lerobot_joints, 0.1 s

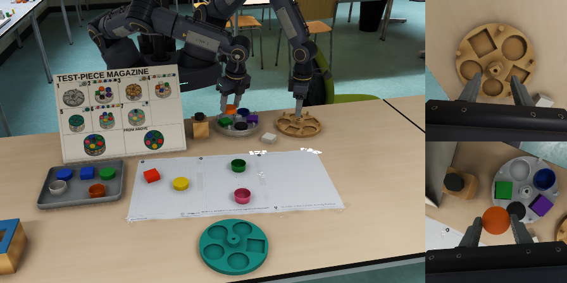R joints -29 80 32 58 -41 80 -136, 416 184 131, -21 -9 -97, -36 93 0, 48. L joints 16 42 -28 96 4 33 21, 413 454 72, 0 0 -100, 87 -50 0, 50. Torso joints 531. Base. Camera 1547 -141 722, -83 19 -53, 24 97 -3
{"right_j1.pos": -28.8, "right_j2.pos": 79.7, "right_j3.pos": 31.9, "right_j4.pos": 58.2, "right_j5.pos": -41.0, "right_j6.pos": 79.6, "right_j7.pos": -135.6, "right_grip.pos": 44, "left_j1.pos": 16.0, "left_j2.pos": 41.8, "left_j3.pos": -27.9, "left_j4.pos": 96.4, "left_j5.pos": 3.7, "left_j6.pos": 33.1, "left_j7.pos": 21.5, "left_grip.pos": 46, "t1.pos": 531.4, "forward.pos": 0.0, "left.pos": 0.0, "turn_left.pos": 0.0}

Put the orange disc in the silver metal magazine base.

{"right_j1.pos": -31.2, "right_j2.pos": 79.0, "right_j3.pos": 32.6, "right_j4.pos": 65.5, "right_j5.pos": -41.5, "right_j6.pos": 75.4, "right_j7.pos": -133.0, "right_grip.pos": 42, "left_j1.pos": 15.9, "left_j2.pos": 41.8, "left_j3.pos": -27.9, "left_j4.pos": 96.4, "left_j5.pos": 3.7, "left_j6.pos": 33.1, "left_j7.pos": 21.5, "left_grip.pos": 46, "t1.pos": 531.4, "forward.pos": 0.0, "left.pos": 0.0, "turn_left.pos": 0.0}
